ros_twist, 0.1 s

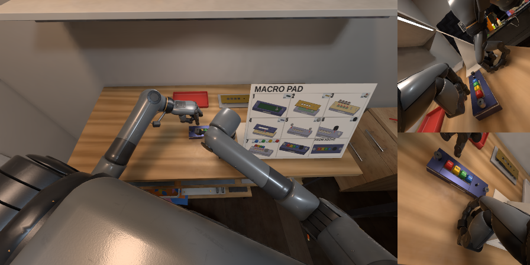R 416 46 11, -42 -20 -88, 89 12 -45, 5, tips 17 30 107, 25 59 109, 6 44 68, -13 41 60. L 502 191 57, 19 -36 -91, -43 80 -41, 0, tips 23 -44 81, 24 -47 124, 6 -44 75, -13 -41 67. Head 22 56. Camera 116 27 595, 52 21 -83, 37 -93 0

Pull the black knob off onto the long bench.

right_twist: {linear: {x: 0.012, y: 0.007, z: 0.000}, angular: {x: 0.07, y: -0.17, z: 0.00}}
right_gripper: {position: 0.001}
right_thumb: {thumb_x: 0.002, thumb_y: -0.012, thumb_z: 0.010}
right_index: {index_x: 0.000, index_y: 0.000, index_z: 0.000}
right_middle: {middle_x: 0.000, middle_y: 0.000, middle_z: 0.000}
right_ring: {ring_x: 0.000, ring_y: 0.000, ring_z: 0.000}
left_twist: {linear: {x: 0.000, y: -0.001, z: 0.000}, angular: {x: 0.00, y: 0.00, z: 0.00}}
left_gripper: {position: 0.000}
left_thumb: {thumb_x: 0.000, thumb_y: 0.000, thumb_z: 0.000}
left_index: {index_x: 0.000, index_y: 0.000, index_z: 0.000}
left_middle: {middle_x: 0.000, middle_y: 0.000, middle_z: 0.000}
left_ring: {ring_x: 0.000, ring_y: 0.000, ring_z: 0.000}
head: {pan: 0.00, tilt: 0.00}
